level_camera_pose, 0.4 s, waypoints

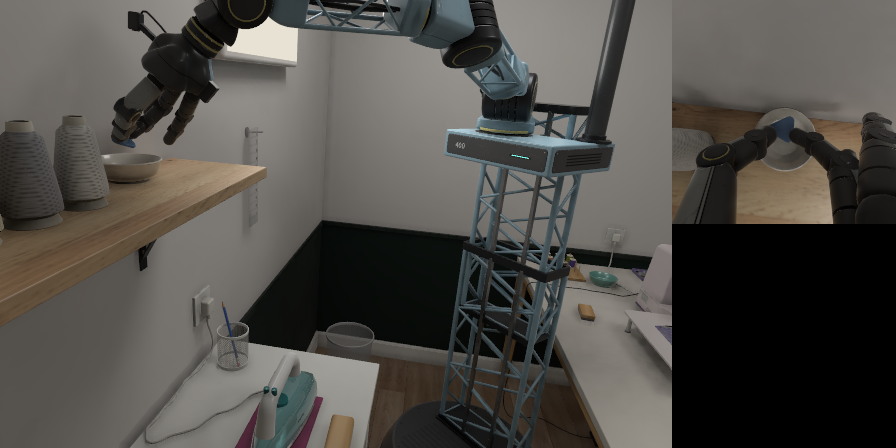R -327 98 774, -65 75 8, 13 0 99, 15, tips 0 -22 175, 30 108 170, 0 17 177, -30 95 176. Camera 734, 2 30 95, 100 -6 0
R418524443435575508513500599015t500500500i500500500m500500500r500500500

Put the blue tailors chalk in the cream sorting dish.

R417530444435575508513500599000t500512495i500501500m500482492
